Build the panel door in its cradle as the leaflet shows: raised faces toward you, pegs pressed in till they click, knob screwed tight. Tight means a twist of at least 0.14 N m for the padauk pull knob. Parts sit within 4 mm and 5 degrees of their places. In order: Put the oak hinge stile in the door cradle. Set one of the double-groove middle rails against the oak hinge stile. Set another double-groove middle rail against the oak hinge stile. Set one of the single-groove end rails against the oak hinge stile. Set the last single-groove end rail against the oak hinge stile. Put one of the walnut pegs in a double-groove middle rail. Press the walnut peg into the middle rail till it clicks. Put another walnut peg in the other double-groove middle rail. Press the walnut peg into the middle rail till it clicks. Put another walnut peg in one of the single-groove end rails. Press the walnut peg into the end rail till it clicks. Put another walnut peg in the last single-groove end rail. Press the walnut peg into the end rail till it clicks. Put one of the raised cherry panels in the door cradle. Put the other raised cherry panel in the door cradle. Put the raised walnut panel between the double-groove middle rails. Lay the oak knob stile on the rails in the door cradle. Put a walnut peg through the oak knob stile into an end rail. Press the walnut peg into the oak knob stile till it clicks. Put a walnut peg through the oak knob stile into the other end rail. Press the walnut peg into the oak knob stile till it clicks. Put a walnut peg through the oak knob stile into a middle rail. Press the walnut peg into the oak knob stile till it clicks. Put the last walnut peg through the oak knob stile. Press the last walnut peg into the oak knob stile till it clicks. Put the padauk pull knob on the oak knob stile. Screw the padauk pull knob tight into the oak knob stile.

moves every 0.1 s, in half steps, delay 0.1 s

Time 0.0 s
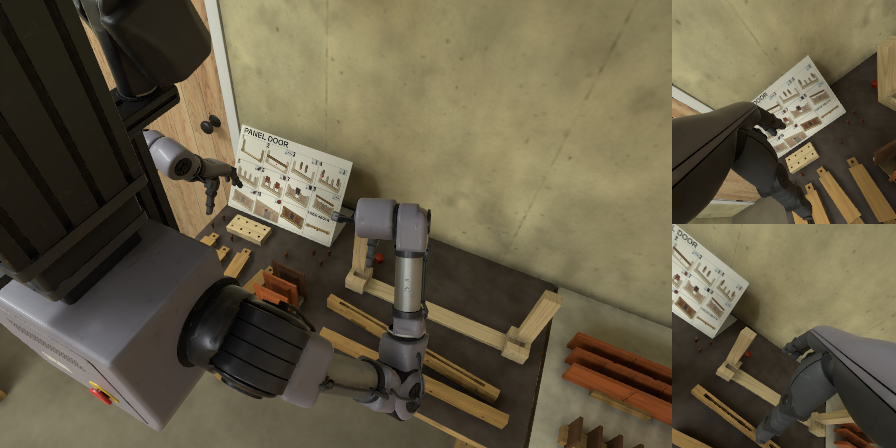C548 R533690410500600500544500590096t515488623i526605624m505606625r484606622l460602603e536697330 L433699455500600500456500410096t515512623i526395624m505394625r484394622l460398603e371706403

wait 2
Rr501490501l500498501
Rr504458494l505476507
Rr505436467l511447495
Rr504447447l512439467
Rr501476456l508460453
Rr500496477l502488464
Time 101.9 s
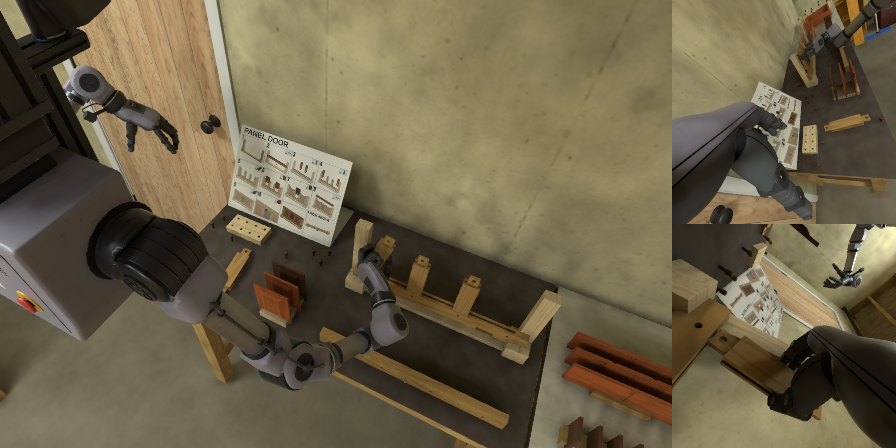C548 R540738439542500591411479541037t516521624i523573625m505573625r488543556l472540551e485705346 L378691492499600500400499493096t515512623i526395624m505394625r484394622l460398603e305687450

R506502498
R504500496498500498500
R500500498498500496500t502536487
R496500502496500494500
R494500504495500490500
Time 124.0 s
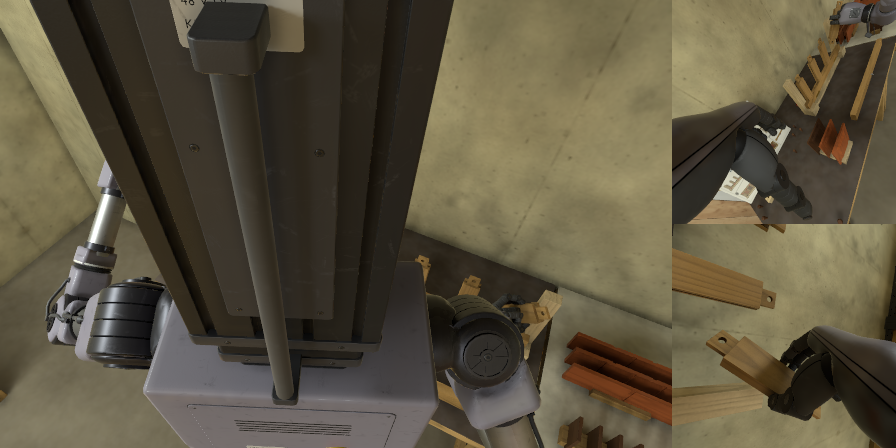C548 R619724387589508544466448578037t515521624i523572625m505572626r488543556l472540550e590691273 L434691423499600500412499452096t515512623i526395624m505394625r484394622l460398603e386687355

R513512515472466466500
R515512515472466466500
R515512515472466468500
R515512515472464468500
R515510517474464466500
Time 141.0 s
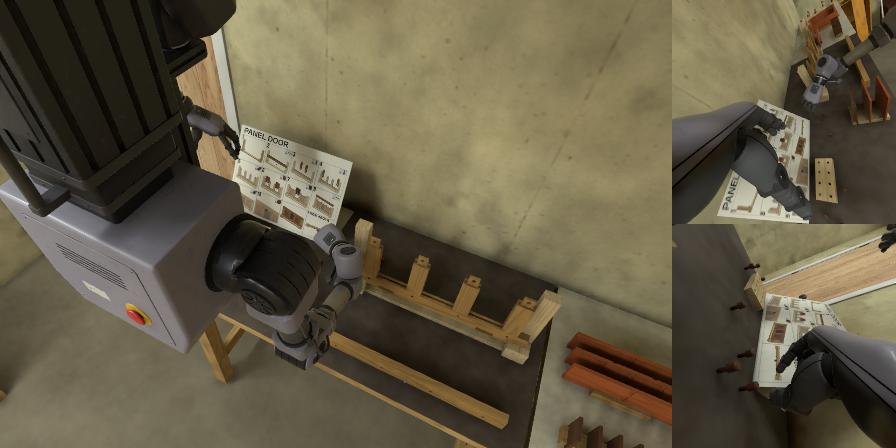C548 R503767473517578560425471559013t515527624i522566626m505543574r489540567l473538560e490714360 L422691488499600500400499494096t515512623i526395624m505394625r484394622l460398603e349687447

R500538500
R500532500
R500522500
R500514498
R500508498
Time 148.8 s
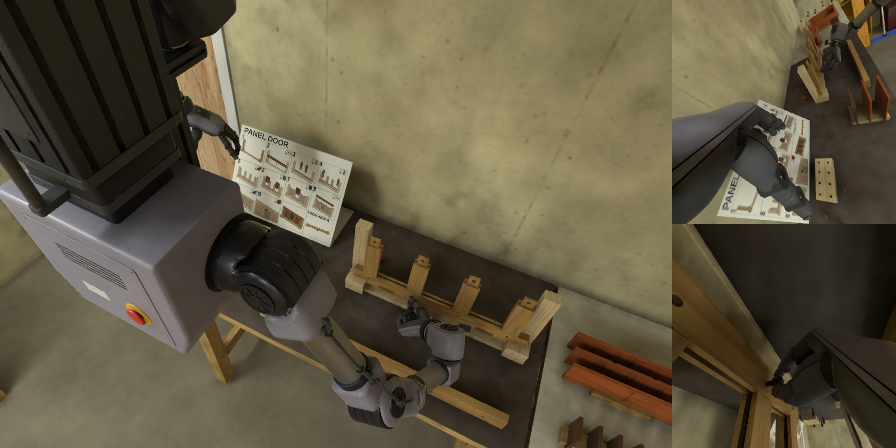C548 R563769420479509597470594485001t515535625i521556626m505546563r488543556l472540551e528702327 L422691488499600500400499494096t515512623i526395624m505394625r484394622l460398603e349687447

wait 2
R502498502t505517494i499483493
R504498506t505520493i499480491
R506500508t505521493
R505498510t504515495i499485494
R504498508t502505499i499495498
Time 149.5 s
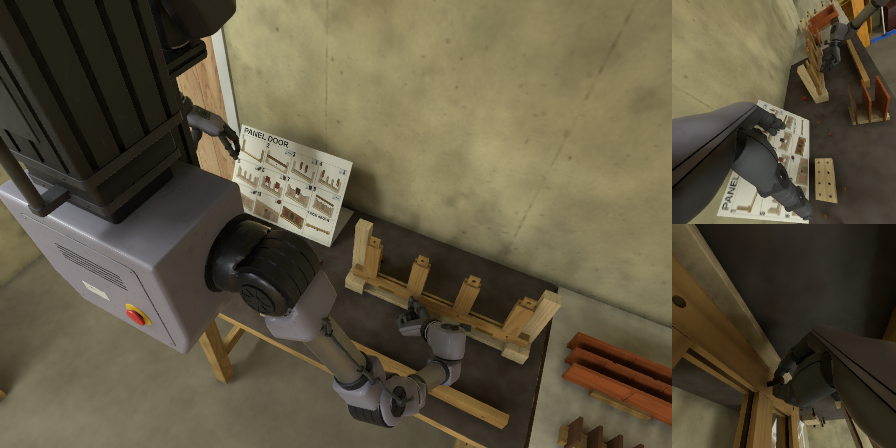C548 R563769420479509597470594485000t514535624i521556626m505546563r488543556l472540551e528702328 L422691488499600500400499494096t515512623i526395624m505394625r484394622l460398603e349687447

R500498502t501499500i500501500
R498498500t501499500
R498500496t501499500
R496500492t501499500i500500499
R495500486t500497500i500502500
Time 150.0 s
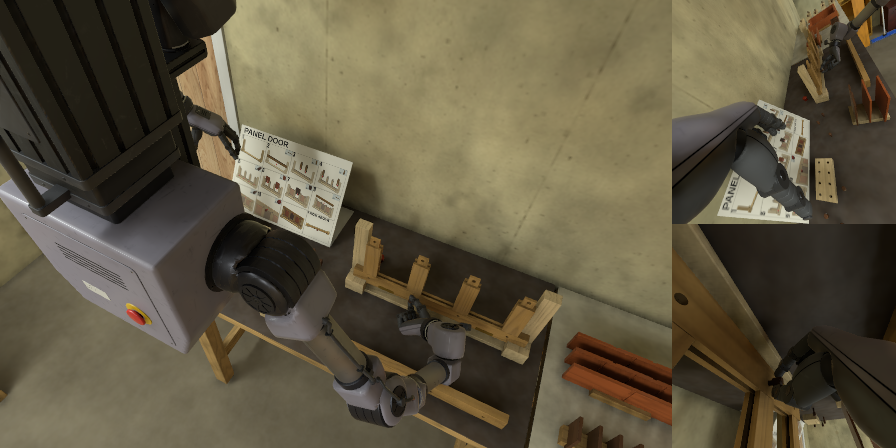C548 R563768420479509597470594485004t515533625i521558626m505546563r488543556l472540551e528702328 L422691488499600500400499494096t515512623i526395624m505394625r484394622l460398603e349687447

R493500482t500495499i500506499m500499503r500499503l500499502
R491500481t500503500i500499500m500498512r501497510l501497509
R493500486t500506500i500499500
R495498488t500505500i500499500
Rt500506500i500502500
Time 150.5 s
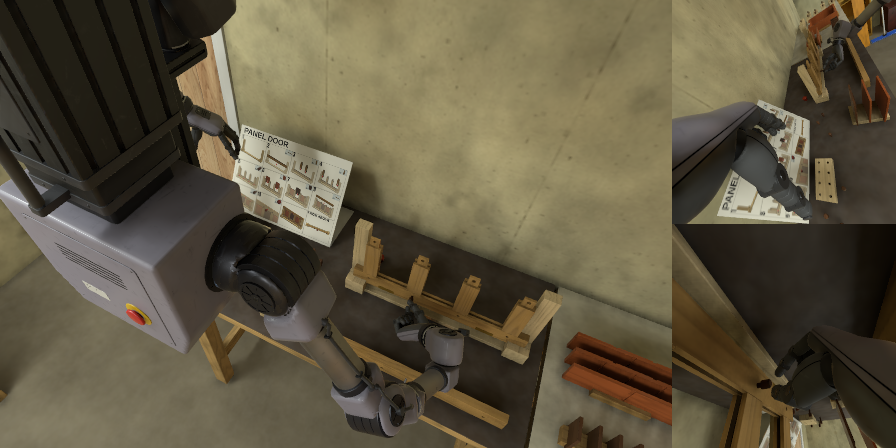C548 R561768416479509597470594485002t515534625i521559626m505543573r489540565l473537559e527702323 L422691488499600500400499494096t515512623i526395624m505394625r484394622l460398603e349687447

R500500500t500505500i500502500r500500501
R503500510t500505500i500501500
R505500512t500505500
R507500512t500504498i499494498m500500499
R507500512t501510496i499487496m500500497r500500498l500501498
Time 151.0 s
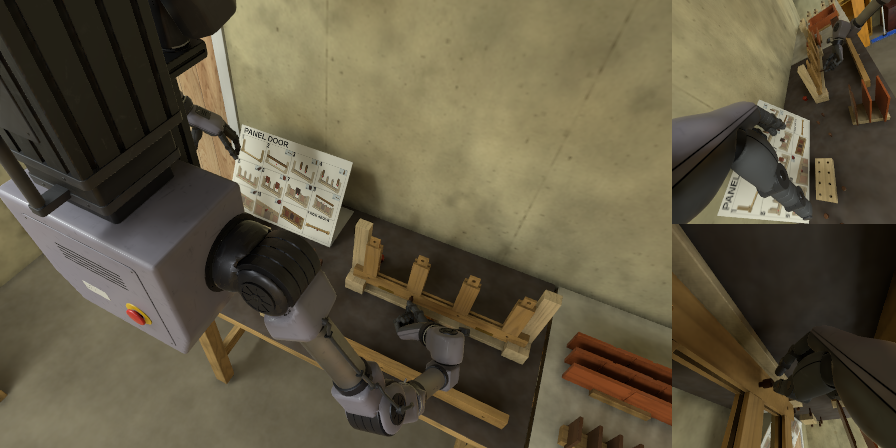C548 R562768417479509597470594485000t515541625i522561626m505543574r489540566l473537560e528702324 L422691488499600500400499494096t515512623i526395624m505394625r484394622l460398603e349687447

R505500514t500501500i500497500m500500499r500500501l500501500
R505500514t500495501m500500501r500500501
R507500516t502501499i500498499m500500501r500501500
R509498521t503503499i500496498m500500498r500500497l500500498
R509498523t504504499i500495498m500500497
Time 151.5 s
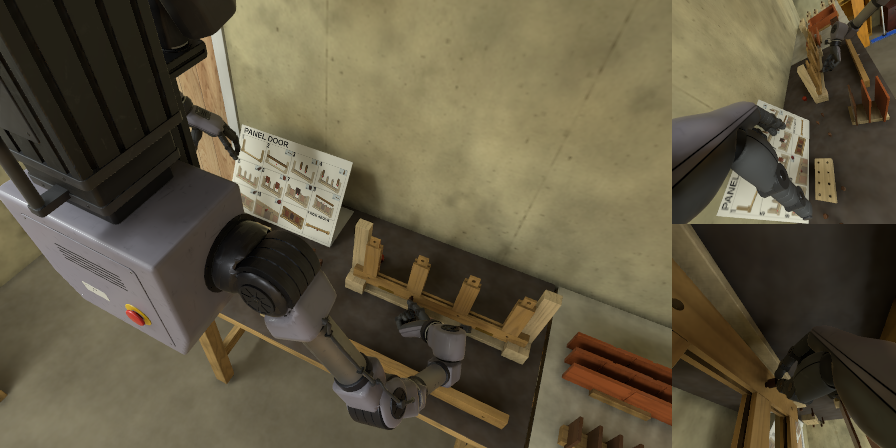C548 R563769419479510597470594484000t512544622i521556625m505544574r489541566l473538559e528702327 L422691488499600500400499494096t515512623i526395624m505394625r484394622l460398603e349687447

R509498525t505505499i500494498m500500497r500500497
Rt506506498i500493497m500500497r500500497l500500498
Rt507508498i499493497m500500497r500500497l500500498
Ri499492497m500500497r500500497l500500498
Rt507510497i499491496m500500497l500500498
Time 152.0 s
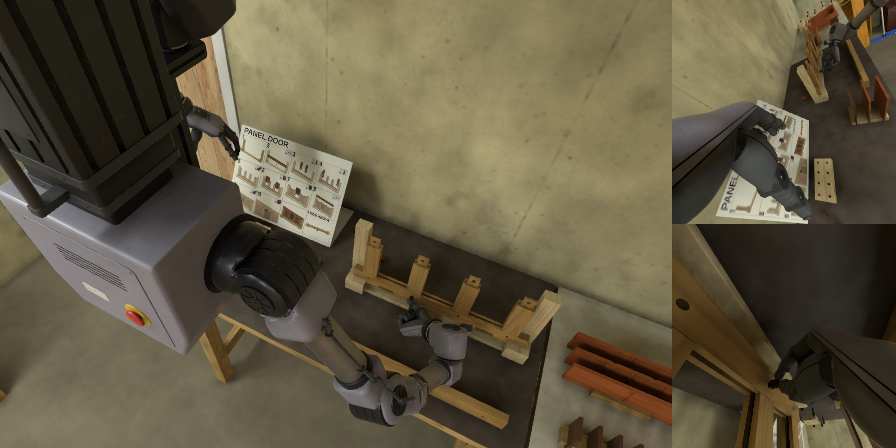C548 R564769420479510597470594484000t509545622i521553623m505544568r489540560l473538555e529702329 L422691488499600500400499494096t515512623i526395624m505394625r484394622l460398603e349687447

R502498504500500500500t507510496i499491496m500500497r500501498l500500498
R500498500t508512496i499490496r500501498l500501498
Rt507513495i499489495m500501498r500501498l500501498
hold
R500500500m500501498r500501498l500501498
hold
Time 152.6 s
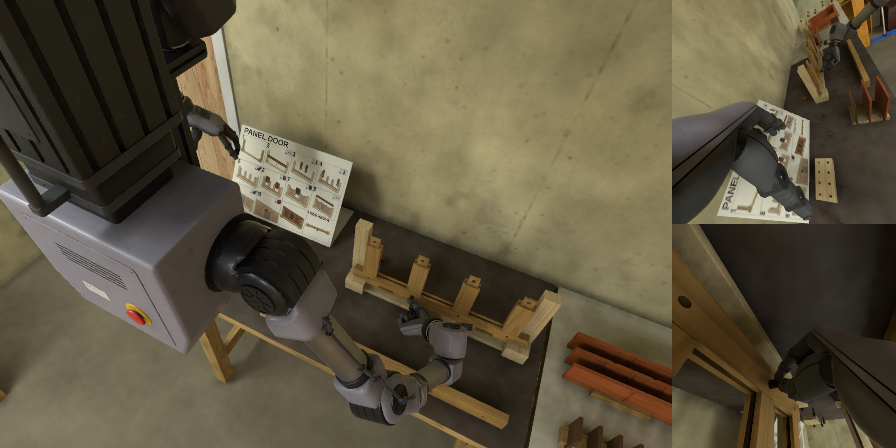C548 R564769420479510597470594484000t510545622i521552623m505544565r488542558l473539553e529702329 L422691488499600500400499493096t515512623i526395624m505394625r484394622l460398603e349687447

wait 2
Rm500500499r500501500
Rt506510496i499492497m500500501r500500501
Rt505498500i500502500m500499505r500499504l500499504
Rt503486501i501512502m500500506r500498508
Rt503482502i502515503m500498508r500500507l501497506
Rt504481502i501515503m500499507r500499506l500499506
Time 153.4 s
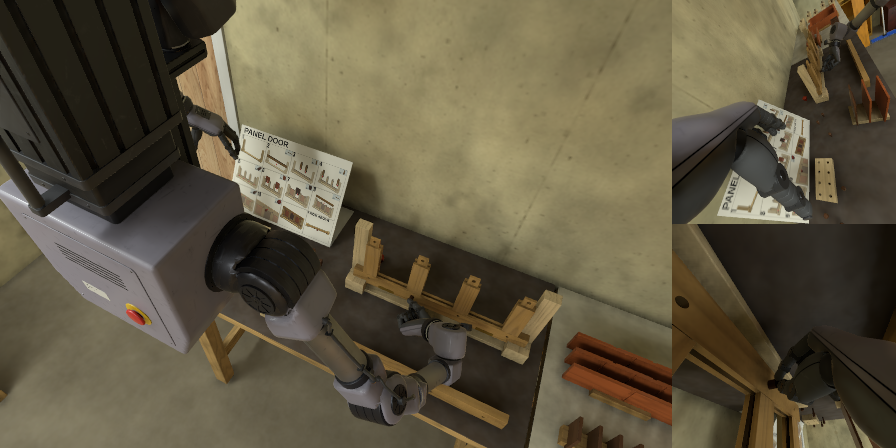C548 R563769420479510597470594484000t511542622i521554623m505544567r488541560l473539554e529702329 L422691488499600500400499494096t515512623i526395624m505394625r484394622l460398603e349687447

Rt504486501i501506501
Rt502496500
R500500500t500501500
R500498504
R502498508
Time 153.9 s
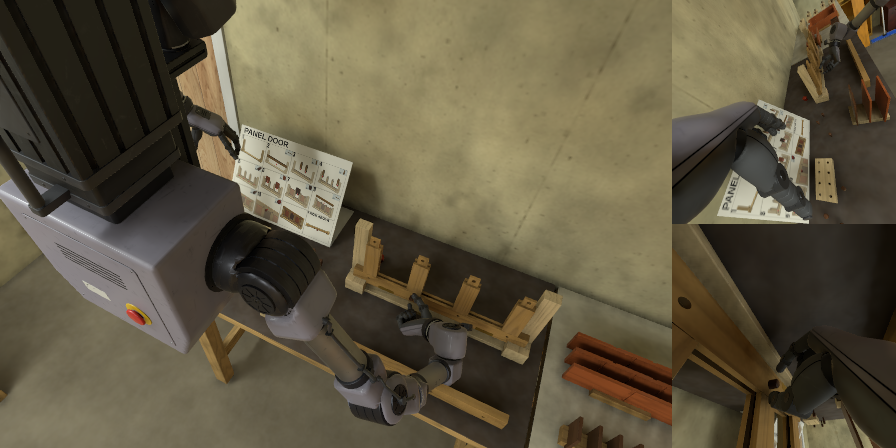C548 R564769420479510597470594484016t515524624i522567626m505543574r489540566l473538560e529702329 L422691488499600500400499494096t515512623i526395624m505394625r484394622l460398603e349687447

R498498502
R493498490
R487500477
R486500467
R486500467
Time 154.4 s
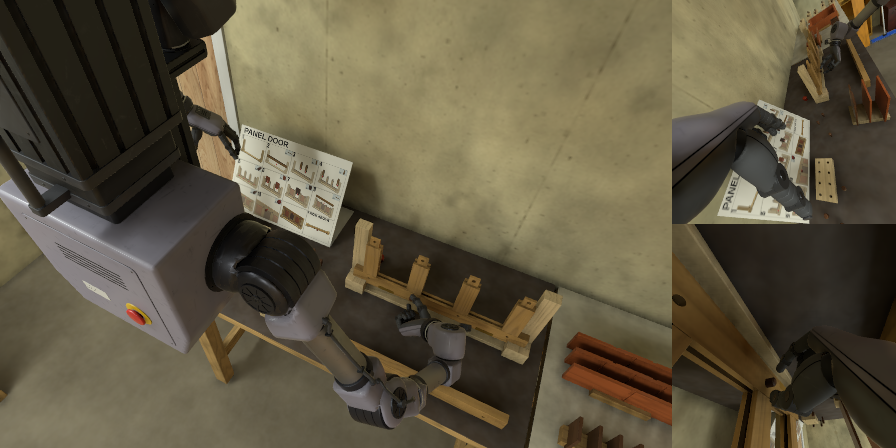C548 R563768419479510597470594484014t515526624i522567626m505543574r489540566l473538560e528702326 L422691488499600500400499494096t515512623i526395624m505394625r484394622l460398603e349687447

R488500473
R491500479
R495500486
R496500494
hold
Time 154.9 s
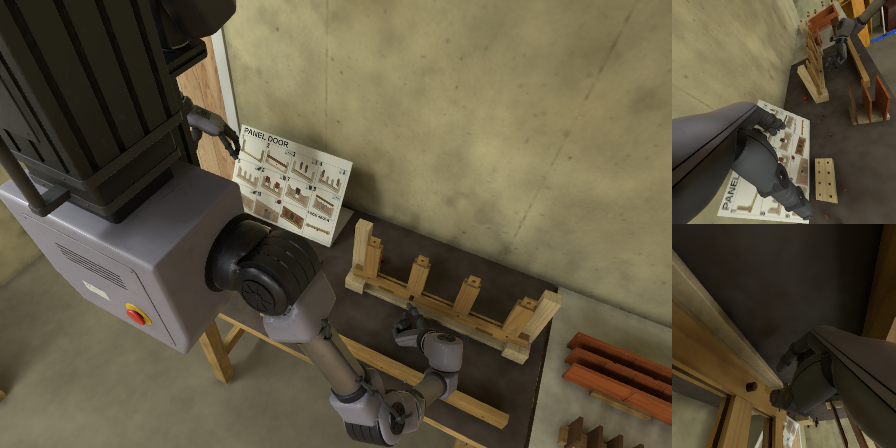C548 R560768412479510597470594484014t515526624i522567626m505543574r489540566l473538560e527701319 L422691488499600500400499494096t515512623i526395624m505394625r484394622l460398603e349687447

hold
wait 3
R500500502
hold
hold
R498500502500502500500
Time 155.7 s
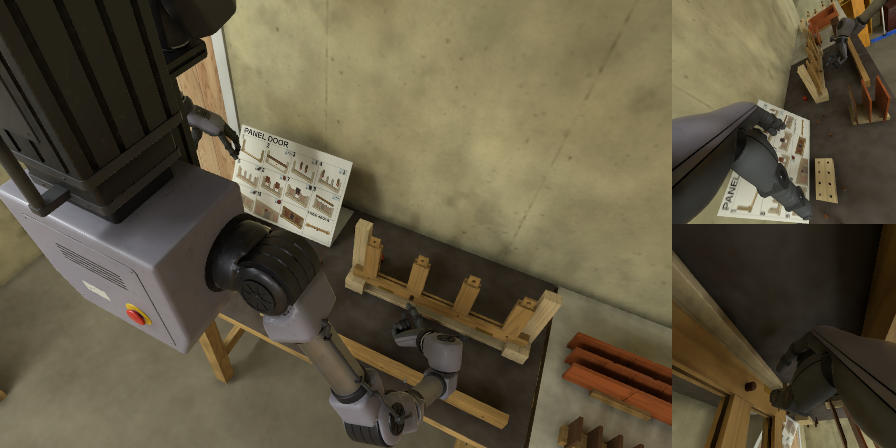C548 R559768412479510597470594484014t515526624i522567626m505543574r489540566l473538560e527701319 L422691488499600500400499494096t515512623i526395624m505394625r484394622l460398603e349687447

R496498504500504502500
R490498503498504508500i500499500
R482496507493508514500t500501500
R473492514489514519500
R467490520486518525500
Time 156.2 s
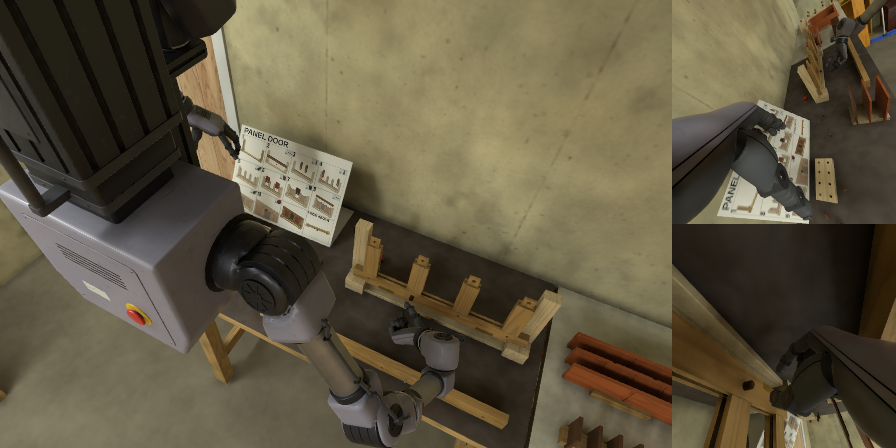C548 R556768413484512598462591483013t515526624i522566626m505543574r489540566l473538560e525701318 L422691488499600500400499494096t515512623i526395624m505394625r484394622l460398603e349687447

R463490522486520531500
R459488524484520533500
R457488523482522533500
R457488523484522533500
R457488523484520533500
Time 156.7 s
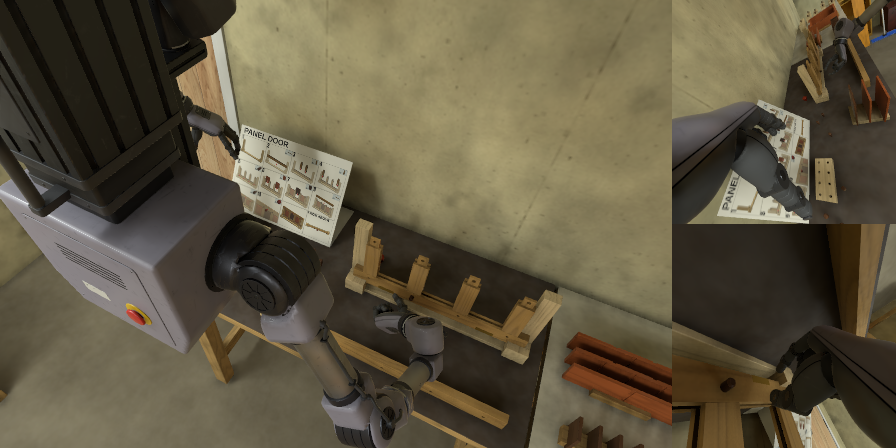C548 R546765420499524597434573481013t515527624i522566626m505543574r489540566l473538560e521703318 L422691488499600500400499494096t515512623i526395624m505394625r484394622l460398603e349687447

R450488527484520533500
R446488531484520531500
R438488534486520531500
R436488536486518529500
R434490538484518529500
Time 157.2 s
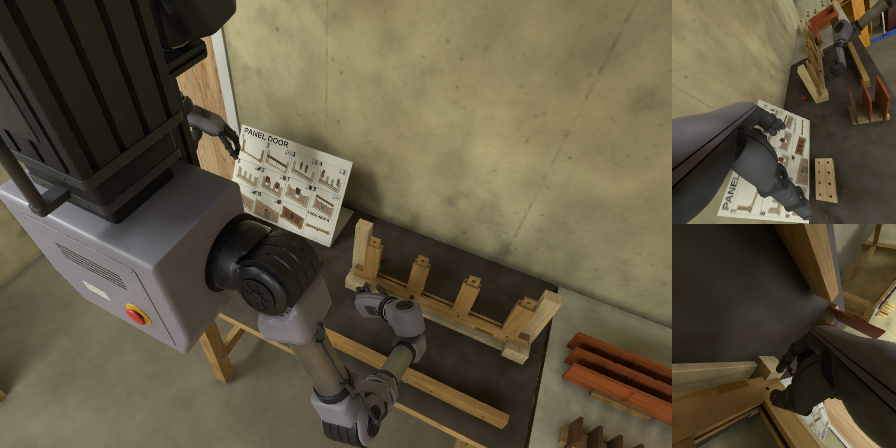C548 R533763427507537593414550487013t515527624i522566626m505543574r489540566l473538560e515707321 L422691488499600500400499494096t515512623i526395624m505394625r484394622l460398603e349687447

R433490542484520531500
R437492544484520531500
R441496545484520533500
R445498549484522533500
R447500551484522535500
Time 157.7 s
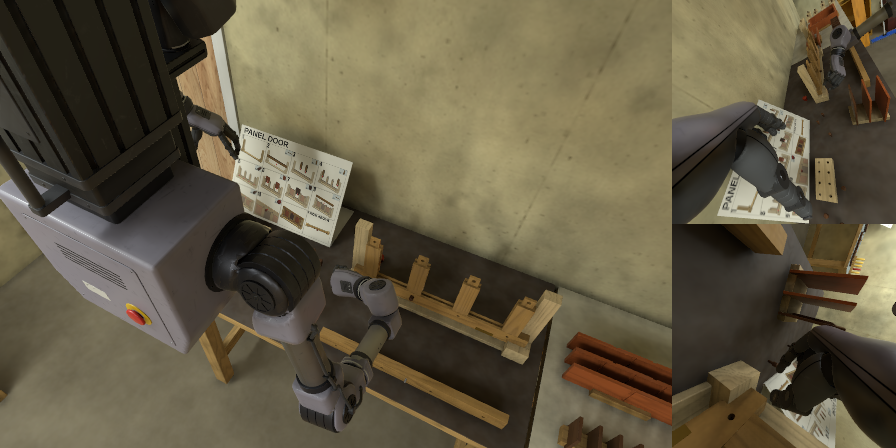C548 R516761438511553584402521500013t515527624i522566626m505543574r489540566l473538560e504712330 L422691488499600500400499494096t515512623i526395624m505394625r484394622l460398603e349687447

R451502553482524537500
R457506554482524535500
R461508554482524535500
R463510554482524537500
R469508552484522533500
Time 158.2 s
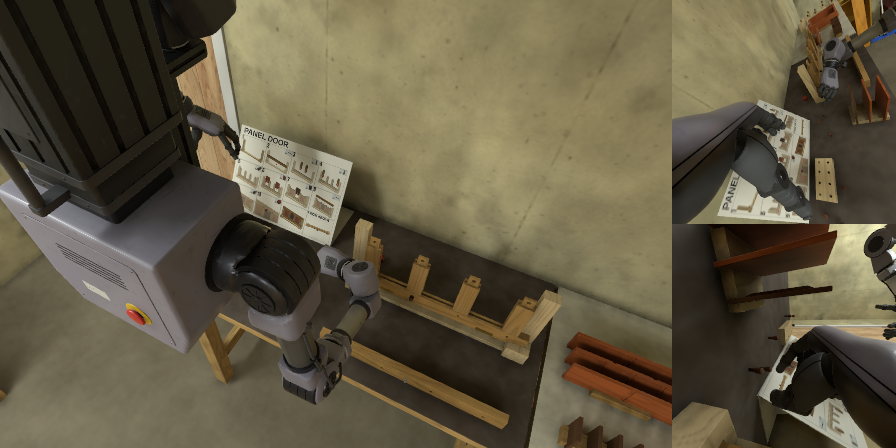C548 R503763453509569572403490522013t515527624i522566626m505543574r489540566l473538560e495715344 L422691488499600500400499494096t515512623i526395624m505394625r484394622l460398603e349687447

R473506544486518527500
R482506529491512519500
R491504515495508512500
R496502506498504506500
hold
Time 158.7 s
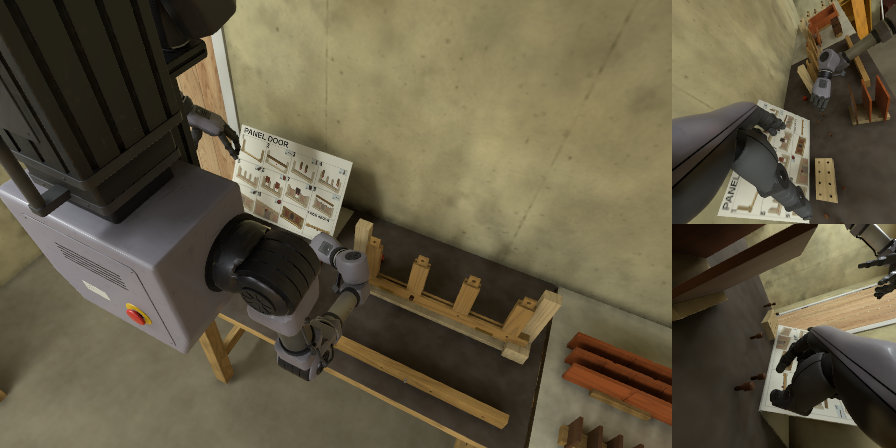C548 R497765463502578563412471538013t515527624i522566626m505543574r489540566l473538560e492715355 L422691488499600500400499494096t515512623i526395624m505394625r484394622l460398603e349687447

hold
hold
R502506500
R502516500
R502528498
R502538498498500500500
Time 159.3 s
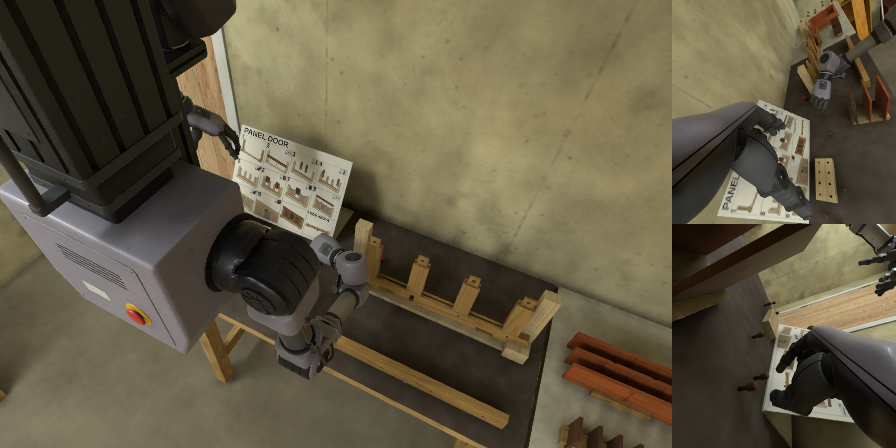C548 R497768463501578563412471538013t515527624i522566626m505543574r489540566l473538560e492715356 L422691488499600500400499494096t515512623i526395624m505394625r484394622l460398603e349687447

R502538500
R500534500
R498524498
R500514500
hold
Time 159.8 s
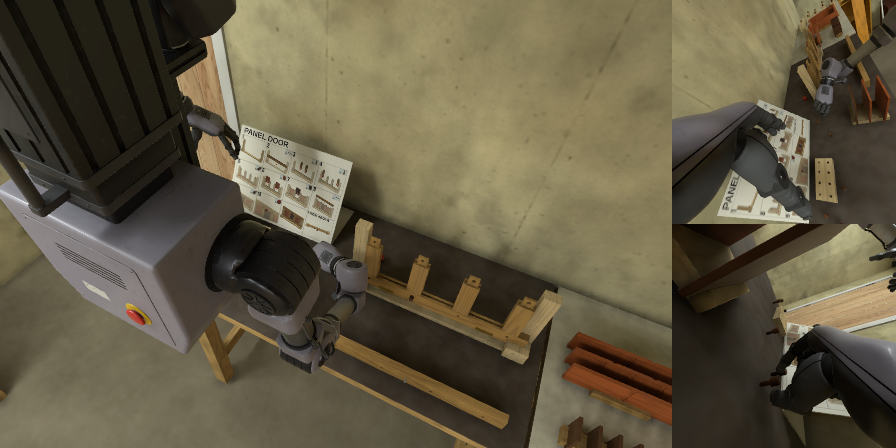C548 R497776462501578562412471538013t515527624i522566626m505543574r489540566l473538560e493714358 L422691488499600500400499494096t515512623i526395624m505394625r484394622l460398603e349687447

hold
hold
Rt500503500i499496500
Rt500505500i499494500
hold
Rt500504500i499494500
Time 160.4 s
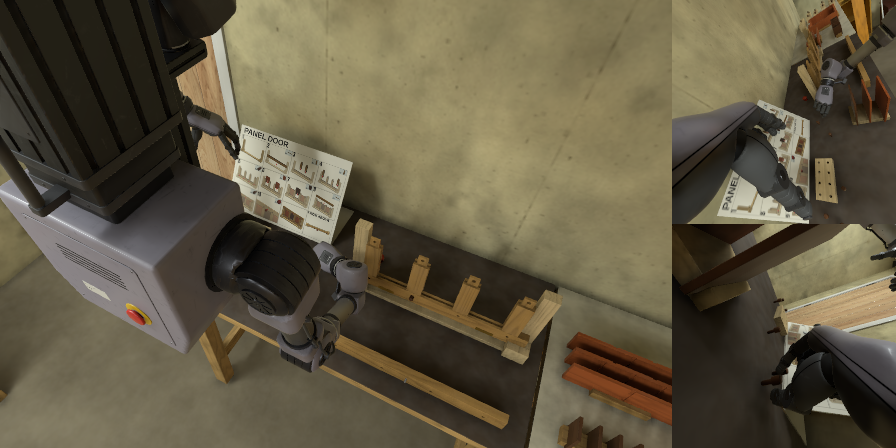C548 R497776463501578562412471538007t515530624i522562626m505543574r489540566l473538560e493714359 L422691488499600500400499494096t515512623i526395624m505394625r484394622l460398603e349687447

Rt500504500i499494500
Rt500504500i499494500
Rt500502500i499495500
Rt501504499i500494498m500500499r500500499l500500499
Rt501505498m500500497r500500497l500500497
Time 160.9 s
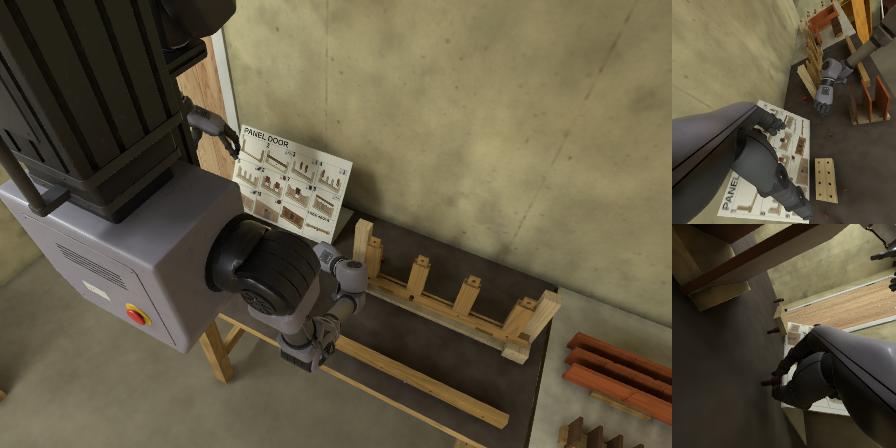C548 R497776463501578562412471538002t514533625i521557627m505543574r489540566l473538560e493714359 L422691488499600500400499494096t515512623i526395624m505394625r484394622l460398603e349687447

Rt501509498i499492497
Rm500500497r500500497
Rm500500497r500500497l500500498
Rt502507498i499491497m500500497l500500498
Rm500500497r500501498l500500498
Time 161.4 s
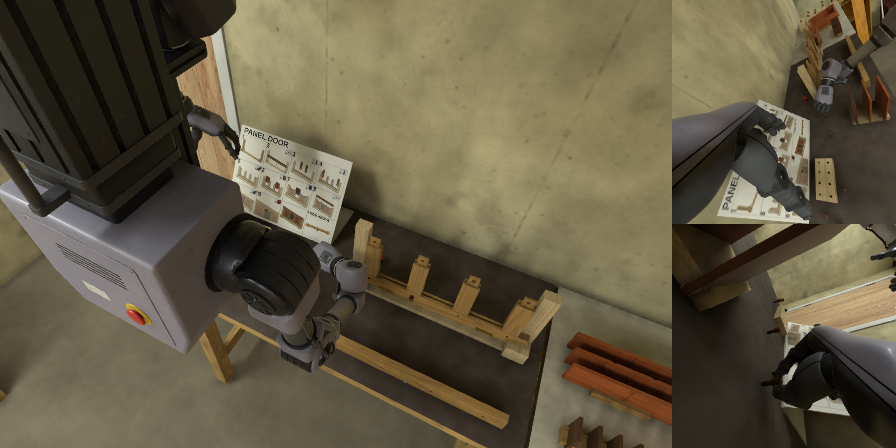C548 R497776463501578562412471538000t514534625i521556626m505543570r489540562l473538557e493714359 L422691488499600500400499494096t515512623i526395624m505394625r484394622l460398603e349687447

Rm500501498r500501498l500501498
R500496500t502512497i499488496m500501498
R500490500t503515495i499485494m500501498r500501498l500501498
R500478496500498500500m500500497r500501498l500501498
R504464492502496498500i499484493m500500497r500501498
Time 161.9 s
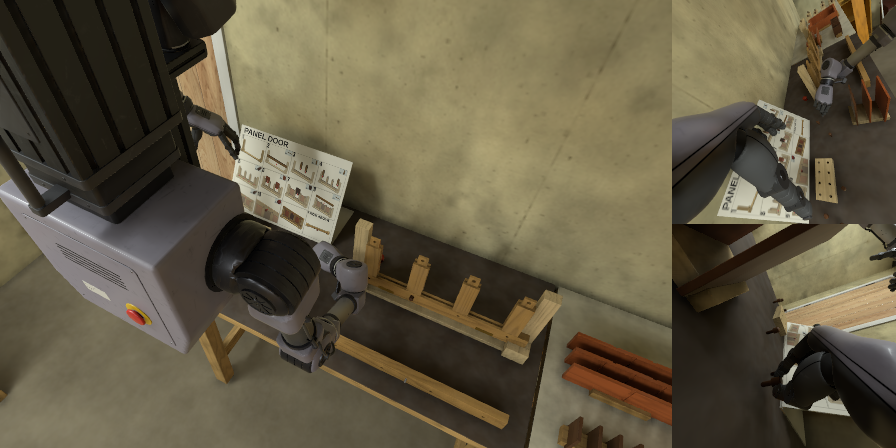C548 R497775462501578562412471538000t514534624i521555626m505544566r488542559l473539554e493714358 L422691488499600500400499494096t515512623i526395624m505394625r484394622l460398603e349687447

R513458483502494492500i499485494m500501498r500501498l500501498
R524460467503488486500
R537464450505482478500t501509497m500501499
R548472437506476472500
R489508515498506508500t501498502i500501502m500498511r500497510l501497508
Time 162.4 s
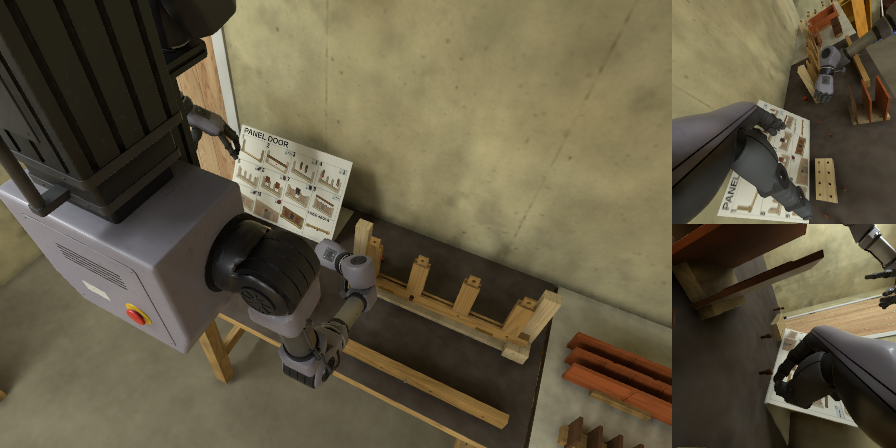C548 R502765455504577564407480530000t514540623i521548624m505545563r488543556l472540551e496715349 L422691488499600500400499494096t515512623i526395624m505394625r484394622l460398603e349687447

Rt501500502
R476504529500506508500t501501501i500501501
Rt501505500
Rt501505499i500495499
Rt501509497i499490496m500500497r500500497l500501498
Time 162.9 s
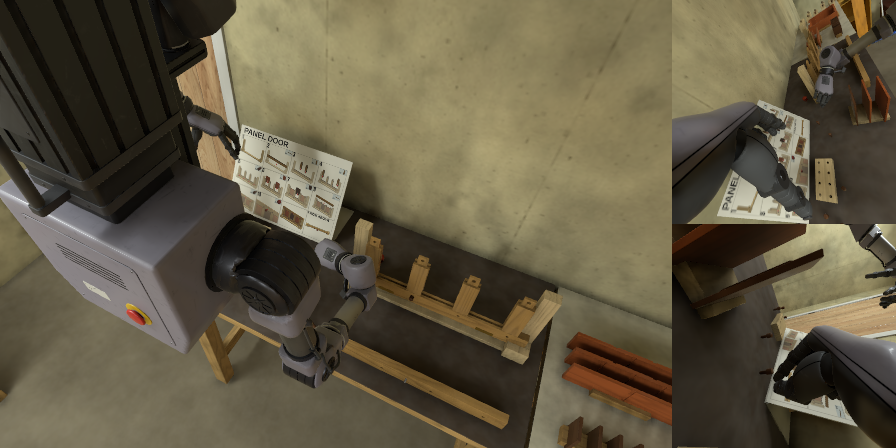C548 R501766457504577563408478532000t514540625i521551626m505543574r489540566l473537559e495715351 L422691488499600500400499494096t515512623i526395624m505394625r484394622l460398603e349687447

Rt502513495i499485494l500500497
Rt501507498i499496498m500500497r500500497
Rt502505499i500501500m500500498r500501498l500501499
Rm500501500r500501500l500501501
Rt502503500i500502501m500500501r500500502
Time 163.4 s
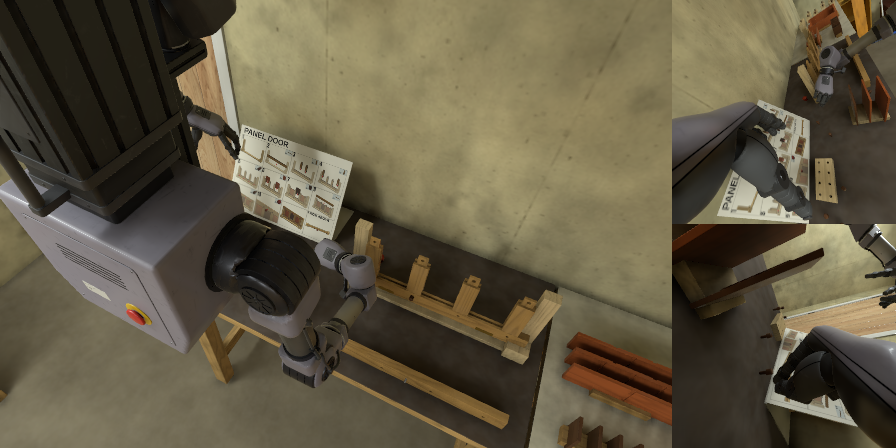C548 R501766457503577564408478532000t513539625i520547625m505543570r489541562l473538556e495715351 L422691488499600500400499494096t515512623i526395624m505394625r484394622l460398603e349687447

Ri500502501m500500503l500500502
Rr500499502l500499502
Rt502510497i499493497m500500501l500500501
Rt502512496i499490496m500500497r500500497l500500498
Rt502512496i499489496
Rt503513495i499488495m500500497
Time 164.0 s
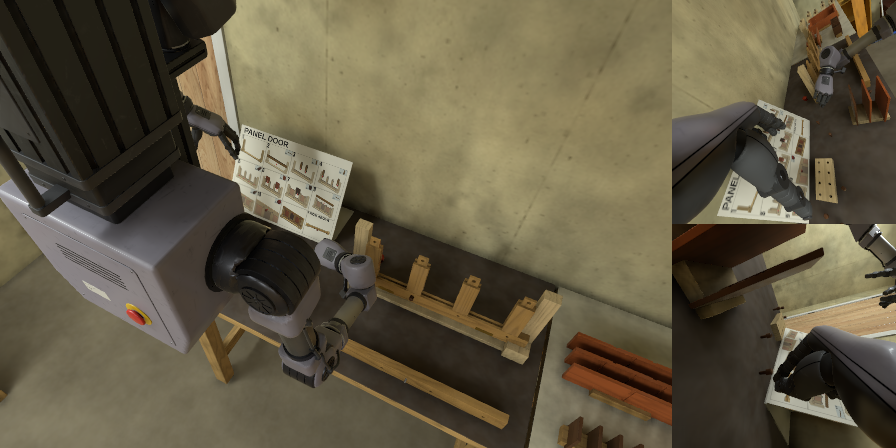C548 R501766457503577564408478532000t513542624i521550625m505543571r489540563l473538557e495715351 L422691488499600500400499494096t515512623i526395624m505394625r484394622l460398603e349687447

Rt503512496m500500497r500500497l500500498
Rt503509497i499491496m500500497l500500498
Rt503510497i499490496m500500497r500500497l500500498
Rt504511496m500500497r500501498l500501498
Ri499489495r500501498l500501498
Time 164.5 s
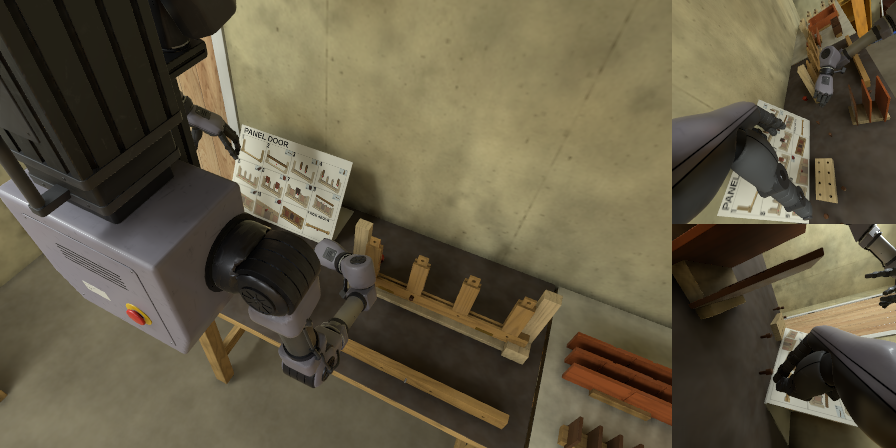C548 R501766457503577564408478532000t512543624i521549625m505543567r489540559l473538554e495715351 L422691488499600500400499494096t515512623i526395624m505394625r484394622l460398603e349687447

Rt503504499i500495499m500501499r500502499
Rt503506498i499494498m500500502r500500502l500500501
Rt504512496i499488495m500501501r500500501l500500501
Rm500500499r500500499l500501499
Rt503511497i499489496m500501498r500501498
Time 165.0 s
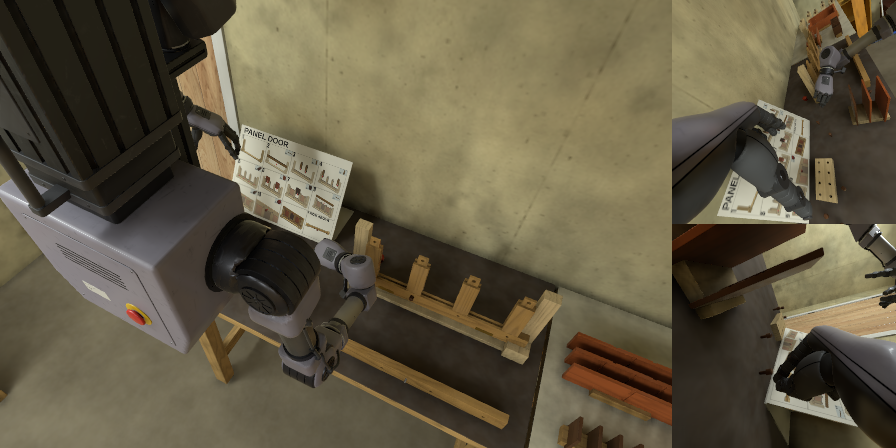C548 R501766457503577564408478532000t512543624i521549625m505544567r488541559l473539554e495715351 L422691488499600500400499494096t515512623i526395624m505394625r484394622l460398603e349687447

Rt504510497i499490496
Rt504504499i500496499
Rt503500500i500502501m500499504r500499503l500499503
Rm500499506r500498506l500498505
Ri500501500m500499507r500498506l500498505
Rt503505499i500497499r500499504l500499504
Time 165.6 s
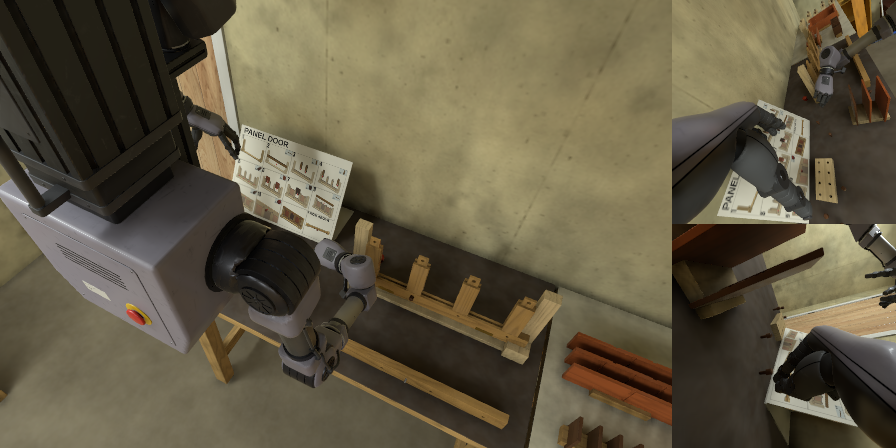C548 R501766457503577564408478532000t513541625i521550625m505544568r488541560l473539555e495715351 L422691488499600500400499494096t515512623i526395624m505394625r484394622l460398603e349687447

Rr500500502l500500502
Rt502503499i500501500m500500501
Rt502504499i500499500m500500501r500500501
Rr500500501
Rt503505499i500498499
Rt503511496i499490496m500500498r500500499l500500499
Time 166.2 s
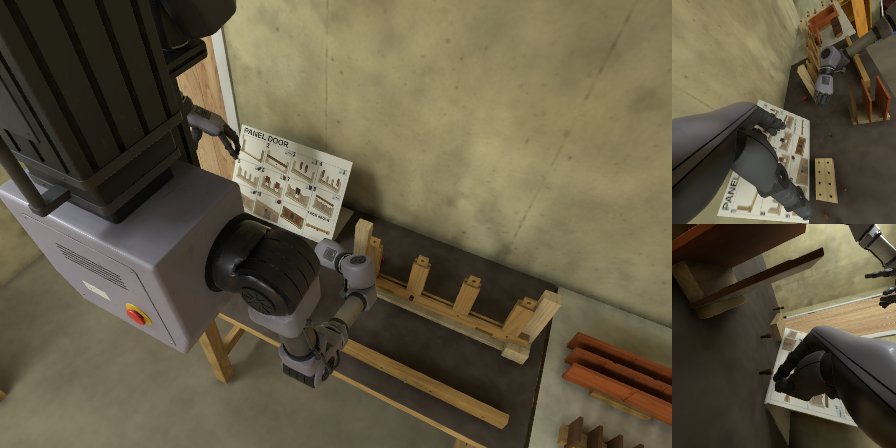C548 R501766457503577564408478532000t513542625i521550626m505543573r489540565l473538558e495715351 L422691488499600500400499494096t515512623i526395624m505394625r484394622l460398603e349687447

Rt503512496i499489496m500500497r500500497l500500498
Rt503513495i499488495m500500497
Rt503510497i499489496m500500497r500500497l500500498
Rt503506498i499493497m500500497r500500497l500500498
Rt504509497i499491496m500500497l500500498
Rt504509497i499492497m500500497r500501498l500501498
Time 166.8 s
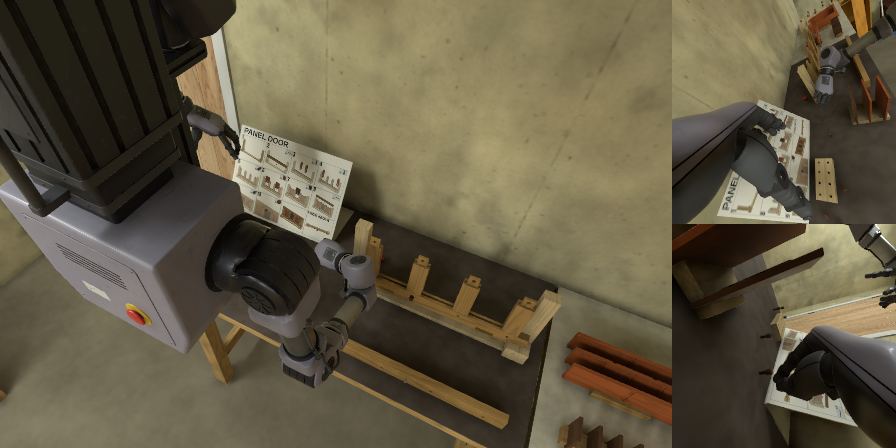C548 R501766457503577564408478532000t512544624i521549625m505544569r489540561l473538556e495715351 L422691488499600500400499494096t515512623i526395624m505394625r484394622l460398603e349687447

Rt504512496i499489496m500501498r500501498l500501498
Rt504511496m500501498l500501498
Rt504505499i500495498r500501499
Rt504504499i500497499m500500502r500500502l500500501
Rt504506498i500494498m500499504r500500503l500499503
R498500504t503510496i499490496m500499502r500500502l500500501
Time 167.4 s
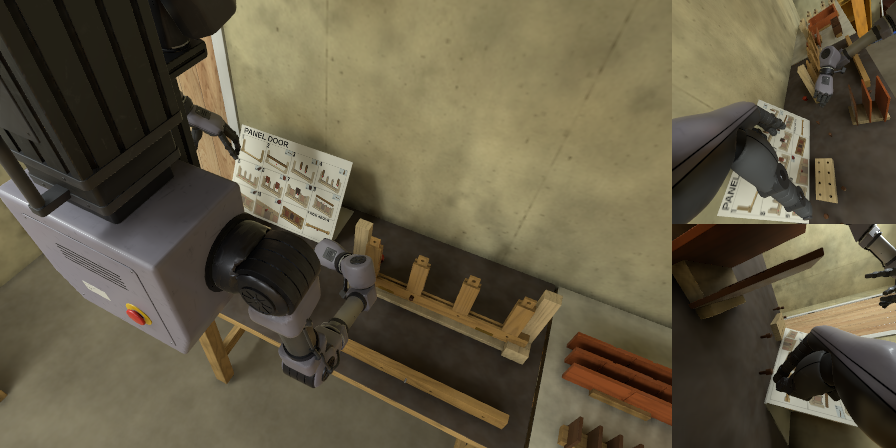C548 R501766457503577564408478532000t512543624i521550625m505544565r488542558l473539553e495715351 L422691488499600500400499494096t515512623i526395624m505394625r484394622l460398603e349687447

R491500512500502502500t503507498i499492497r500500499
R482500525500504504500t503505498i499495498r500500499
R474498541500504506500t503496500i500504500m500500502r500499502l500499502
R467498550498506508500t503487501i501513501m500500506r500499505l500499504
R465496556498506508500t503484500i502516500m500500506r500499506l500499505
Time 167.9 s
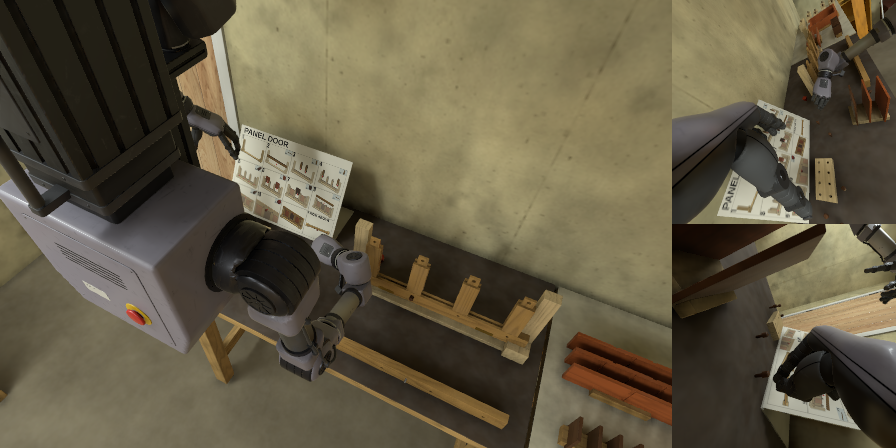C548 R497766463502577563409475534000t512542624i521550625m505543568r488541560l473539554e493715356 L422691488499600500400499494096t515512623i526395624m505394625r484394622l460398603e349687447

R467496546500506508500
R478498531
R489500513500502502500t500498500m500500501
hold
hold
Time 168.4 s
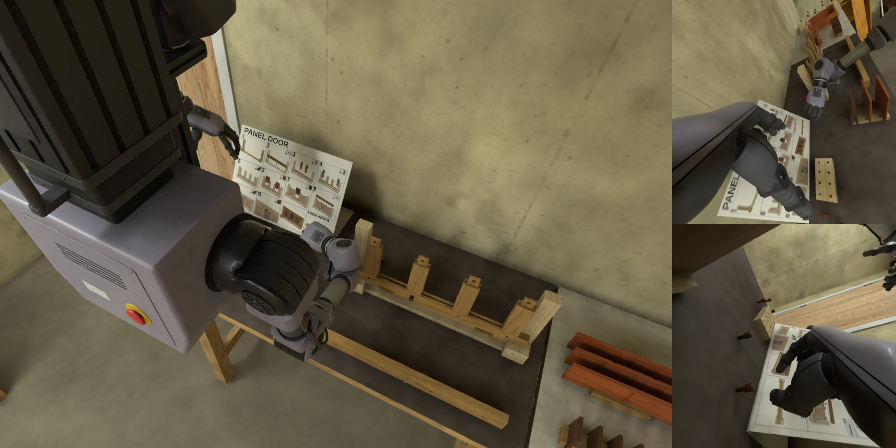C548 R490765473501578562412471538013t515527624i522566625m505543574r489540566l473538559e489713365 L422691488499600500400499494096t515512623i526395624m505394625r484394622l460398603e349687447

hold
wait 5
R502508498
R502516500
R502528500
R500534500498498498500
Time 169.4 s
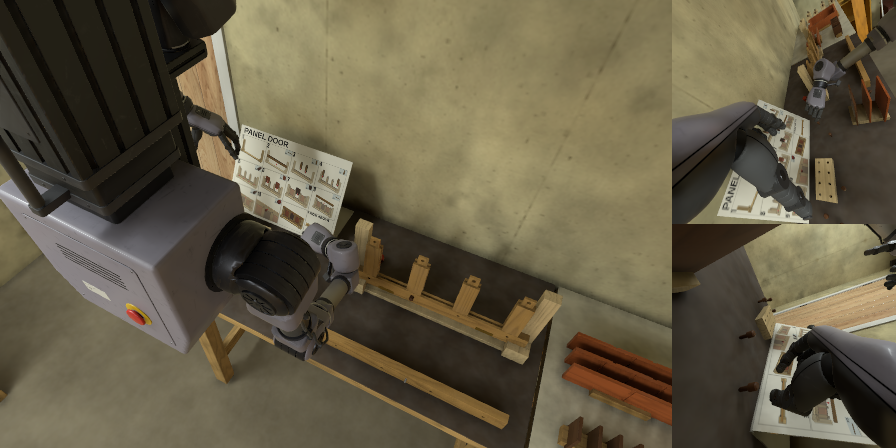C548 R490767473501578562412470538013t515527624i522566625m505543574r489540566l473538559e489713365 L422691488499600500400499494096t515512623i526395624m505394625r484394622l460398603e349687447

R500536500
R500532502500500500500
R500524500
R500514500
hold
